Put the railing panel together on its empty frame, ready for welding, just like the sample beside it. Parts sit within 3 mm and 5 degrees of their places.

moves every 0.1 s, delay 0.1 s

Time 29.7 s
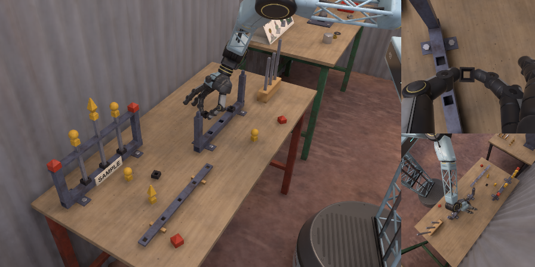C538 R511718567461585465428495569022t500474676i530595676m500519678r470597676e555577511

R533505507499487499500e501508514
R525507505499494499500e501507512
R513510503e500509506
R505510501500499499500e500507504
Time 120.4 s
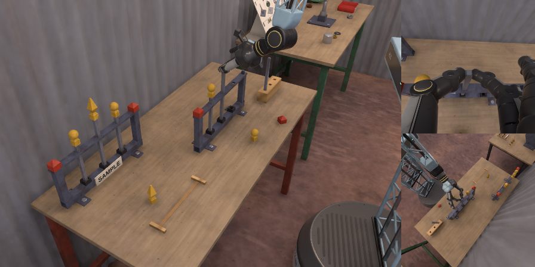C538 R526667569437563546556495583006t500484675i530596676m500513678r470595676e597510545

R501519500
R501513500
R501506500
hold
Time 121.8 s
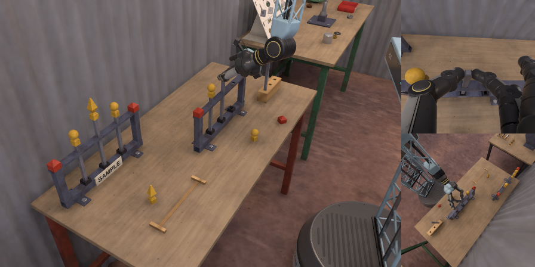C538 R526674569437563546556496583011t500481676i530596676m500516678r470595676e592517549

Rt500490499i500517490r500520488
Rt500494500i500516490r500520487
R500497500t500498500i500514490r500515489
R500488500i500512490r500511492
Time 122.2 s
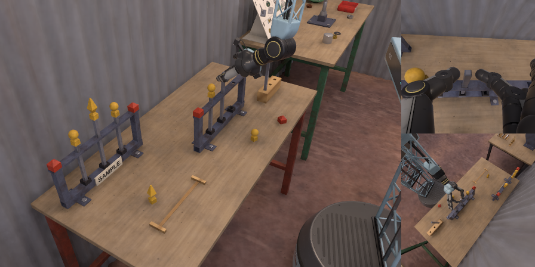C538 R526674569437563546556495583028t500473676i530614666m500524678r470616664e592517549

R498479497500499499500i500508493
R493474485500497499500i500504496r500503497
R486473473500494498500t500498500i500503497m500503500r500501499
R480477464499491497500t500494500i500503497m500507500
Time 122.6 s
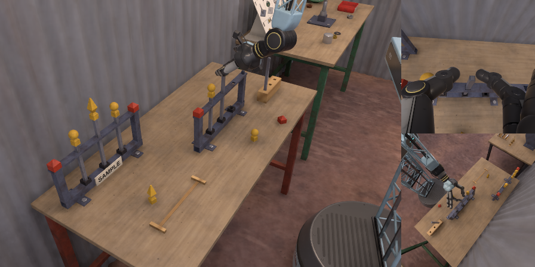C538 R524665564436564544553495585028t500473676i530620661m500524678r470623658e596510545

R477481459498489497500t500493500
R476484457498488497500t500495500i500503497
R476486456498487497500i500506494
R475489456499486496500
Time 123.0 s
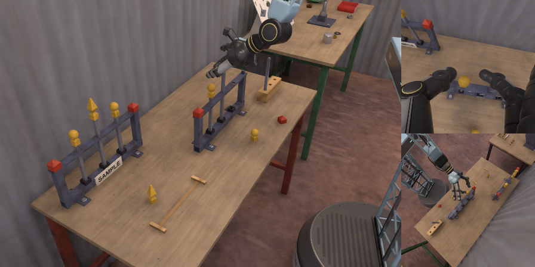C538 R514657546433567532538495592041t500467676i530618663m500531678r470625657e599503535

R475492456499485496500
R475495455498485496500
R475497455498484496500
R475500456499483495500
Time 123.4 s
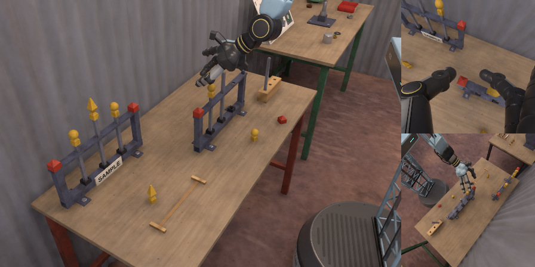C538 R503654527432572516517494598042t500466676i530619662m500531678r470625657e599500529

R475504456500483495500
R475512457500484495500
R477520459500484495500
R479527463500484496500
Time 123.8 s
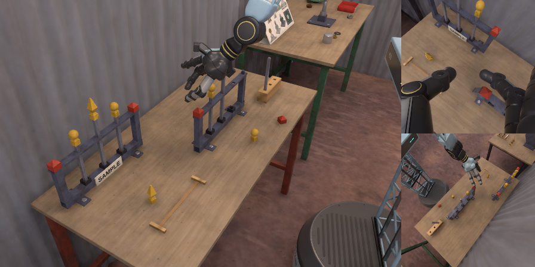C538 R492658507436577500492494599042t500466676i530619662m500531678r470625657e594504524

R480532467500483496500
R482538471500484496500
R484542474501485496500
R486544476501485496500
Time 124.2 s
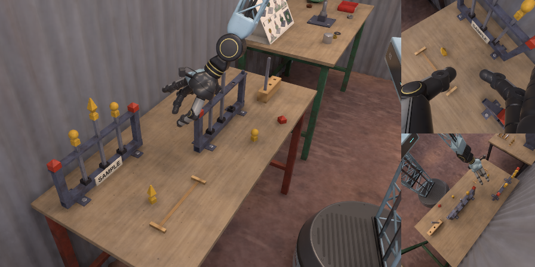C538 R484673493443581486468494595042t500466676i530619662m500531678r470624657e583516525

R487545477501486497500
R487546479501487497500
R488546479501488497500
R489544480501489498500
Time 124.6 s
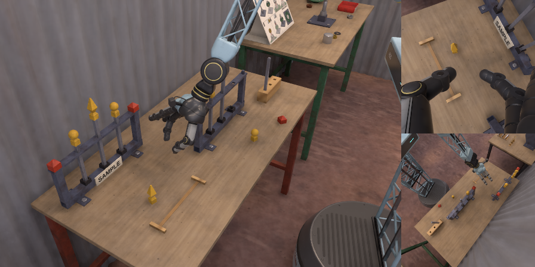C538 R479693482452585477449494586042t500466676i530619662m500531678r470624657e571535526

R490541482501491499500
R491535485501494499500
R493528487501497500500
R495520490500499500500
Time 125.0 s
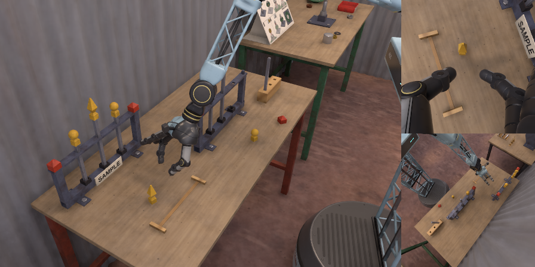C538 R474709474457586472438494579042t500466676i530619662m500531678r470624657e563552523

R497514493
hold
hold
R500499501
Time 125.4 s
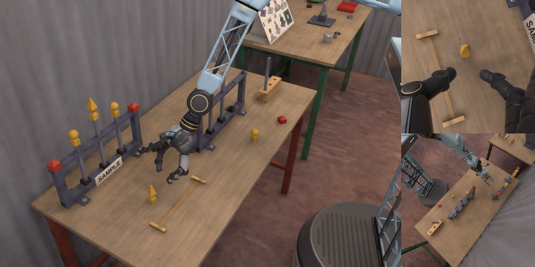C538 R473715472457586472438495578042t500466676i530619662m500531678r470624657e560559521

hold
hold
R499501499
R495507495
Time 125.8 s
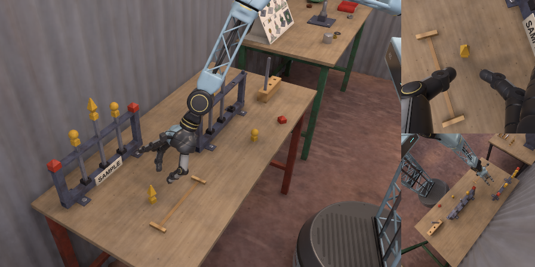C538 R473715472457586472438495578042t500466676i530619662m500531678r470624657e560559521

R490515490
R486522486
R484525484
R484524485500500501500
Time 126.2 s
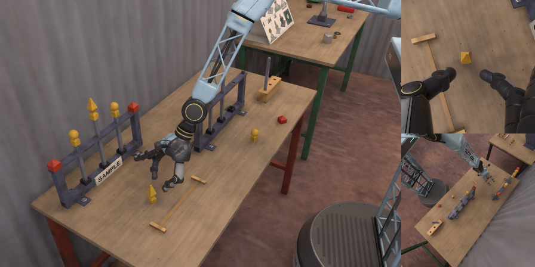C538 R468722467458586472438495578042t500466676i530619662m500531678r470624657e558566517

R486522486t500501500m500499500
R489518490m500498500
R493513493t500505499i500504497m500492498r500496503
R497507497t500502500i500506495m500499500r500500499
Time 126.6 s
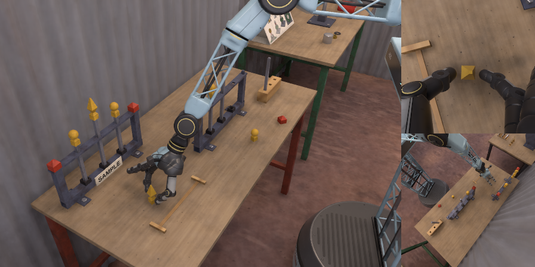C538 R462731462457586472438495578040t500467676i530619662m500530678r470624657e555577511

Rt500504499i500504496m500495499r500499501
Rt500500501i500503497m500502501r500503498
Rt500500501m500501501
Rt500503501m500498501
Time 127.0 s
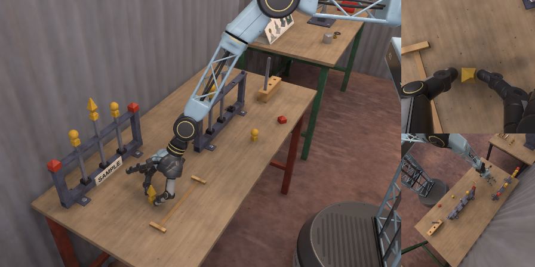C538 R462732462457586472438494578034t500470676i530624658m500527677r470625657e555579510

Rt500505500m500496501
Rt500506500m500495500
Rt500506500m500495500
Rt500505500m500495500
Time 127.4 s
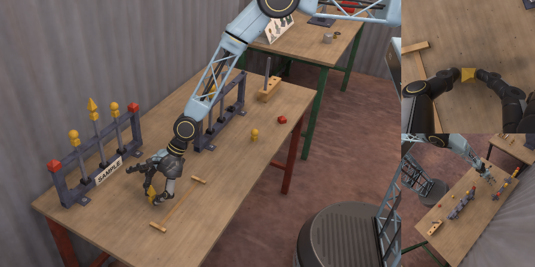C538 R462732462457586472438494578026t500474676i530624657m500523678r470625657e555579510

Rt500506500m500495500
Rt500506500m500495500
Rt500505500m500495500
Rt500501499m500499499
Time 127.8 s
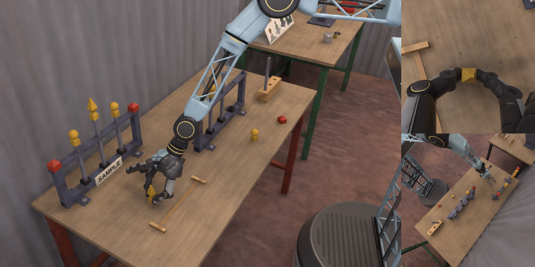C538 R462732462457586472438494578015t500480676i530624657m500518679r470625657e555579510

Rt500505498i500498502m500492497r500498501
Rt500509496i500493506m500486494r500495505
Rt500507498m500491497r500493506
R500500500t500504498i500492506m500495498r500492506
R500499500i500494505
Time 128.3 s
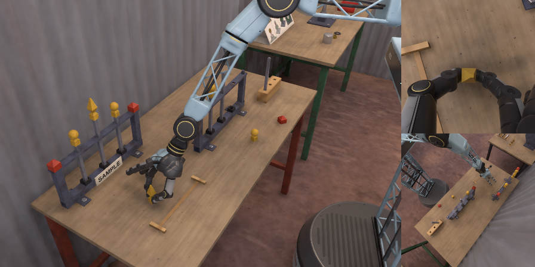C538 R462732462457586472438494578010t500482675i530618662m500515677r470619662e555579510

R500495500i500494504r500496503
R500490500m500494498r500497502
R500483500t500504499i500499501r500497502
R500480500i500495503m500492498r500494504
